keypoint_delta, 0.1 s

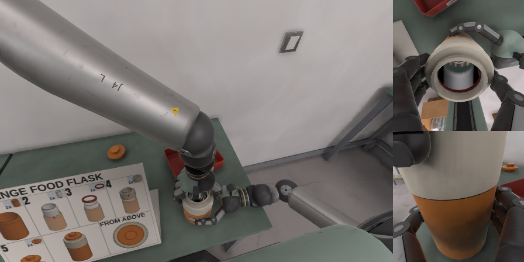R 3 593 205, -99 9 -10, -10 0 100, 94, tips 0 -59 145, 23 52 146, 0 53 146, -23 53 146. L 2 501 200, 0 100 0, 100 0 -9, 98, tips 0 59 145, 23 -52 147, 0 -56 146, -23 -50 147. Base. Camera 656, 0 73 68, 100 0 0

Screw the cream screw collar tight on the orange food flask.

R499499507506499501497500469t500534498i500483500m500482500r500481500 L500500500469498454534500547t500481501i500510500m500513501r500509500 B500500500
